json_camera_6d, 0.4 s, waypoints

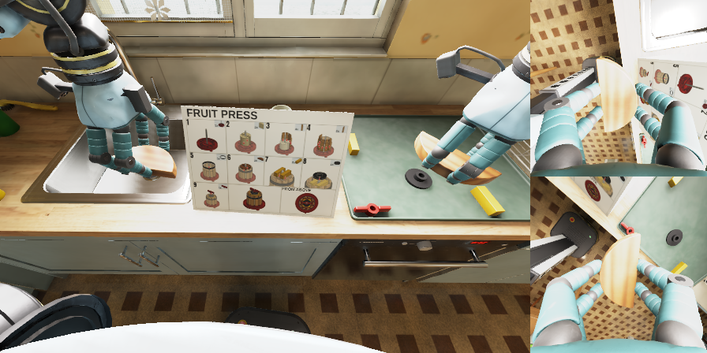R 281 -27 316, 6 55 84, 75 -57 32, 41, tips 19 -28 130, 19 29 131, -19 29 131, -19 -28 131. L -201 -34 351, -2 66 75, 19 -74 65, 40, tips 19 27 130, 19 -29 131, -19 -29 131, -19 28 131. Base. Head 7 53. Camera 1488, 0 -59 -80
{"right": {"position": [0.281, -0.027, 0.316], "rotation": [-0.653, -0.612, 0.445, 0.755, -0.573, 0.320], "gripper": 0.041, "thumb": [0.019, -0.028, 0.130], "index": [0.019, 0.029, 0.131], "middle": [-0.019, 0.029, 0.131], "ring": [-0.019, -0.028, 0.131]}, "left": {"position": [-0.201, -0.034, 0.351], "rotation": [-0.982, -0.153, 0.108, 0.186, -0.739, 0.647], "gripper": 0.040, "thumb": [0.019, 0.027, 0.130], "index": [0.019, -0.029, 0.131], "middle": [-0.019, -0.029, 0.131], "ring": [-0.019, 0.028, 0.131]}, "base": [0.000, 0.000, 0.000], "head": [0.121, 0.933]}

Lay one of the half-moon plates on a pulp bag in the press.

{"right": {"position": [0.282, -0.027, 0.316], "rotation": [-0.653, -0.613, 0.445, 0.755, -0.572, 0.322], "gripper": 0.026, "thumb": [0.019, -0.004, 0.121], "index": [0.019, -0.008, 0.114], "middle": [-0.019, -0.008, 0.114], "ring": [-0.019, 0.009, 0.115]}, "left": {"position": [-0.200, -0.034, 0.351], "rotation": [-0.982, -0.154, 0.106, 0.186, -0.739, 0.648], "gripper": 0.026, "thumb": [0.019, 0.005, 0.123], "index": [0.019, 0.009, 0.113], "middle": [-0.019, 0.009, 0.114], "ring": [-0.019, -0.008, 0.114]}, "base": [-0.024, 0.092, 0.019], "head": [0.121, 0.932]}
